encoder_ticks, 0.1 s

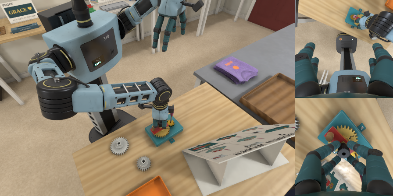R joints 107 24 -116 92 -74 67 127, 495 -64 922, 3 6 -100, -42 91 4, 12, tips 19 -14 131, 19 14 131, -19 14 131, -19 -14 131. L joints 129 14 -87 66 -58 115 -30, 440 56 1262, 0 0 -100, 0 -100 0, 112, tips 19 66 131, 19 -66 131, -19 -66 131, -19 66 131. Torso joints 679. Base. Camera 677 -405 1531, -39 53 -75, 82 57 -3
3265,2315,731,3090,1203,2814,3498,12,19,-14,131,19,14,131,-19,14,131,-19,-14,131,3517,2211,1055,2797,1387,3359,1704,112,19,66,131,19,-66,131,-19,-66,131,-19,66,131,679,0,0,2048

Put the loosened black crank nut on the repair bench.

3267,2314,727,3086,1212,2813,3570,12,19,-14,131,19,14,131,-19,14,131,-19,-15,131,3517,2211,1055,2797,1387,3359,1704,112,19,66,131,19,-66,131,-19,-66,131,-19,66,131,679,0,0,2048
